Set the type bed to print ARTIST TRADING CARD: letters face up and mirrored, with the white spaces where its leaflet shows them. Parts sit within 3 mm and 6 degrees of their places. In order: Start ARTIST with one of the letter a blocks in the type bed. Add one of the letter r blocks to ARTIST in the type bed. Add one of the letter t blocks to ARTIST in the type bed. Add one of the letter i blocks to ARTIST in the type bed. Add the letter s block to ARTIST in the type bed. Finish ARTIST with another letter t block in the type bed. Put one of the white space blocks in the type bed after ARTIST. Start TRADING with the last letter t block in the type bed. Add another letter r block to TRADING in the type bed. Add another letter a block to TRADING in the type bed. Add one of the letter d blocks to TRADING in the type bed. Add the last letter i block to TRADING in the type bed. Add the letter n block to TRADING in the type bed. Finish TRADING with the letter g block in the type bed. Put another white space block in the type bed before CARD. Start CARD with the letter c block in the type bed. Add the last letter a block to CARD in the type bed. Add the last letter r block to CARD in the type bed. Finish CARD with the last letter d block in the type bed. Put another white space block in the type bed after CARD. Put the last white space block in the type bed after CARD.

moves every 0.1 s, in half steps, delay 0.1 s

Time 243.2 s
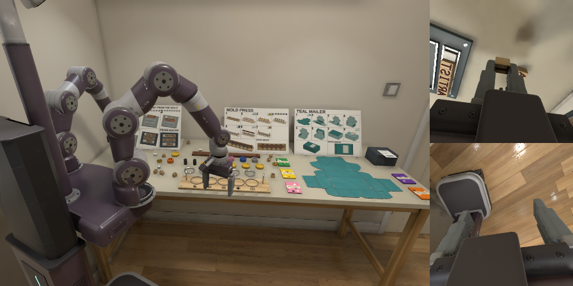C524 R504633433500600500589500455094e461523417 L369650537499600502487498599021e363534497

L585500407499518499500
L584500408499518499500
L576508418497516497500
L566516430497514497500
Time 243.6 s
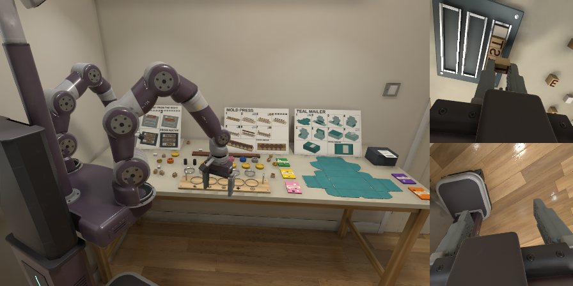C524 R504633433500600500589500455094e461523417 L387650517499600502501498600021e374531487

L546516449497510497500
L528512468499506499500
L512506486
hold
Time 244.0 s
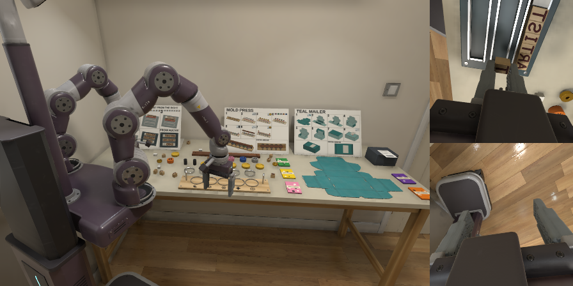C524 R504633433500600500589500455094e461523417 L396653508500600501507499600021e379532484

L499500499
hold
L499502499
L499512499
